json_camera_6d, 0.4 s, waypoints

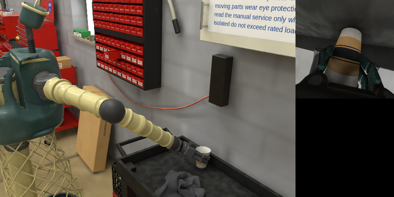R 334 344 1641, 85 39 36, -22 -35 91, 73. Camera 981, 0 -93 -36
{"arm": {"position": [0.334, 0.344, 1.641], "rotation": [-0.484, 0.850, 0.210, -0.221, -0.350, 0.910], "gripper": 0.073}}

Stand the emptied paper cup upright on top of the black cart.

{"arm": {"position": [0.334, 0.350, 1.645], "rotation": [-0.483, 0.850, 0.210, -0.220, -0.350, 0.910], "gripper": 0.072}}
